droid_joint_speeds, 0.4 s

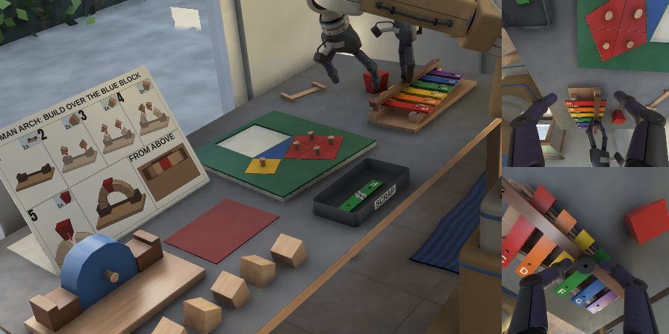R joints 125 -3 -130 93 -47 28 -121, 404 -86 81, 0 0 -100, 61 -80 0, 41, tips 0 -29 146, 0 29 147. L joints 124 41 -109 107 -67 32 -23, 388 207 173, -5 -33 -94, 100 -8 -2, 89, tips 0 53 146, 0 -53 147. Torso joints 380. Base. Camera -365 1478 749, 58 -67 -46, -79 -59 -13

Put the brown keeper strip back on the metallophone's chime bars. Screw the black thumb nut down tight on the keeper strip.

[-0.03, 0.02, 0.02, 0.00, -0.04, -0.03, -0.25, 0.78, 0.000, 0.011, 0.001, 0.000, -0.014, 0.000, 0.00, 0.00, 0.00, 0.00, 0.00, 0.00, 0.00, 0.29, 0.000, 0.000, 0.000, 0.000, 0.000, 0.000, 0.000, 0.000, 0.000, 0.000]
